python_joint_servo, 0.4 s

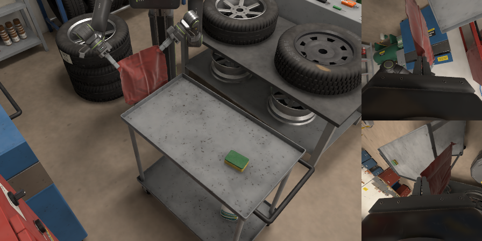R joints 35 18 101 58 -100 83, 587 -139 1026, 28 64 -71, -69 -39 -62, 2. L joints 13 0 136 47 -105 134, 433 69 1025, 38 -72 -57, 92 29 25, 2. Torso joints 746. Camera 1772 280 2001, -65 -6 -76, -6 100 -3
right.servo_j([0.614, 0.308, 1.757, 1.004, -1.747, 1.453])
right.gripper.move(0.002)
left.servo_j([0.228, -0.005, 2.368, 0.813, -1.836, 2.341])
left.gripper.move(0.002)
torso.move(0.746)

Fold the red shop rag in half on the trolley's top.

right.servo_j([0.614, 0.308, 1.757, 1.004, -1.747, 1.451])
right.gripper.move(0.000)
left.gripper.move(0.004)
